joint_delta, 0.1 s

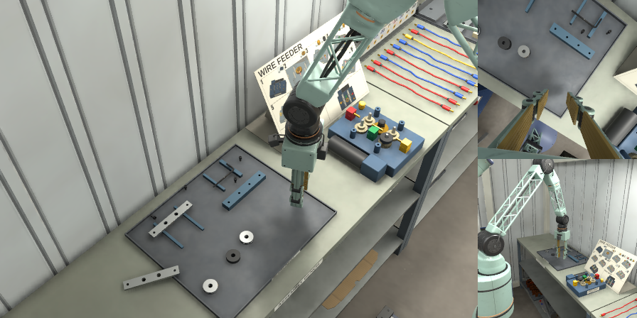R joints -15 39 120 -3 21 -8, 659 165 885, 0 -2 -100, 44 -90 2, 51. Torso joints 146. Base. Camera 122 929 2099, 46 -46 -76, -73 -69 -3

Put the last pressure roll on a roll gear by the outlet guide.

R459514471526509546500 B500500500
